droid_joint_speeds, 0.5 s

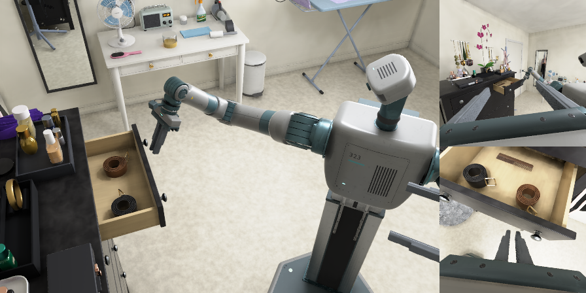R joints -48 51 94 116 -106 107 8, 214 -762 56, 39 -23 -89, -50 -87 0, 14. L joints 68 34 -17 116 -56 68 -2, 458 71 397, -13 -99 -7, -98 12 15, 128. Torso joints 848. Camera 1119 -62 1085, -67 -31 -67, -42 91 0

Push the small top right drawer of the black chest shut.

[0.05, 0.25, -0.25, -0.36, -0.17, -0.23, 0.08, 0.89, 0.00, 0.00, 0.00, 0.00, 0.00, 0.00, 0.00, 0.00, 0.000]
